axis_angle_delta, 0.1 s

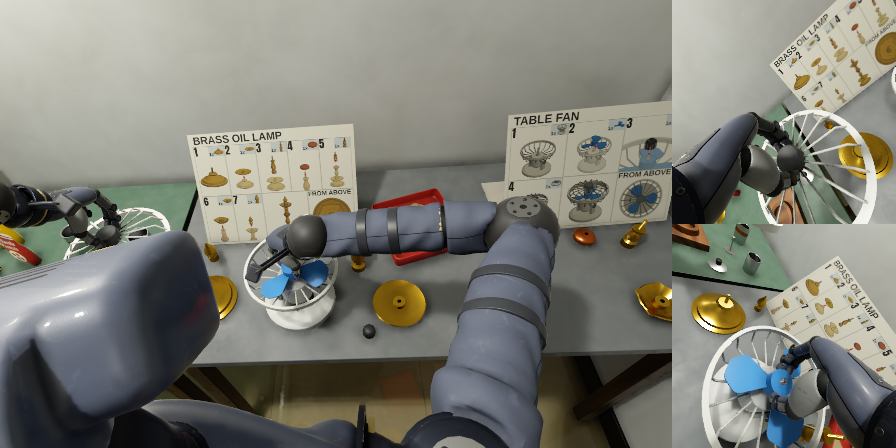R 474 34 149, 3 -1 -100, 74 67 1, 32, tips 15 23 124, 24 69 125, 7 70 126, -10 43 56, -22 42 51. L 450 370 287, 0 -1 -100, -100 0 0, 32, tips 16 -21 124, 25 -68 125, 7 -67 125, -10 -43 56, -22 -42 51. Camera 28 -159 820, 64 12 -76, 8 -99 -8

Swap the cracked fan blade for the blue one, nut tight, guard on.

right position: -0.1 0.0 -0.3; rotation: 0.47 -0.78 0.43 0.1; gripper: 1.7; thumb: 0.1 1.7 -0.4; index: -0.1 -0.8 -0.2; middle: -0.1 -0.9 -0.4; ring: 0.0 0.0 0.0; little: 0.0 0.0 0.0
left position: 0.0 0.0 0.0; gripper: 1.7; thumb: 0.4 -3.6 -1.2; index: -0.4 2.0 -0.7; middle: -0.1 1.6 -0.6; ring: 0.0 0.0 0.1; little: 0.0 0.0 0.0
